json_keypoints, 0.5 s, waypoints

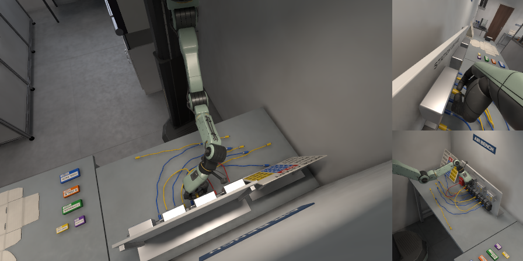R 761 -338 1049, 33 -3 -94, -18 -98 -3, 1, tips 21 43 128, 24 72 132, 8 54 75, -13 51 67. Base. Camera 897 -413 1968, -42 24 -87, 51 86 -1
{"arm": {"points": [721.1, -334.5, 1162.4, 762.5, -328.2, 1049.4, 758.6, -348.8, 1048.8], "thumb": [21.4, 42.9, 127.9], "index": [24.2, 71.5, 131.6], "middle": [7.8, 54.3, 75.5], "ring": [-13.5, 51.4, 66.8]}, "base": [0.0, 0.0, 0.000]}

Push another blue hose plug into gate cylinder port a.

{"arm": {"points": [718.8, -333.4, 1167.4, 760.6, -325.0, 1054.5, 756.0, -349.8, 1053.7], "thumb": [21.4, 39.5, 128.2], "index": [23.5, 73.8, 131.1], "middle": [7.8, 53.2, 82.6], "ring": [-13.5, 48.4, 75.0]}, "base": [0.1, 0.0, 0.000]}
